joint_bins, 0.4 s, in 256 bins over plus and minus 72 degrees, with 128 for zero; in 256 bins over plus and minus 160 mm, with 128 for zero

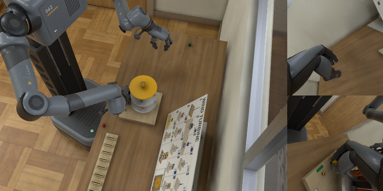R joints 55 49 -88 101 112 -37 -102, 421 -30 37, 21 27 -94, -67 74 6, 7, tips 17 33 123, 24 56 124, 6 56 124, -14 43 56. L joints -12 42 -29 132 -7 -83 70, 434 261 156, 3 2 -100, -89 -46 -3, 30, tips 17 -23 124, 26 -70 125, 6 -70 124, -13 -40 67. Torso joints 757. Base. Camera 904 -566 1337, -29 40 -87, 84 55 -2

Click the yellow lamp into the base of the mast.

129 130 128 131 127 128 130 0 127 121 130 129 132 130 128 132 130 128 128 128 128 128 128 128 128 128 128 80 128 128 128 128 128 128 128 128 128 128 128 128 128 128 128 128
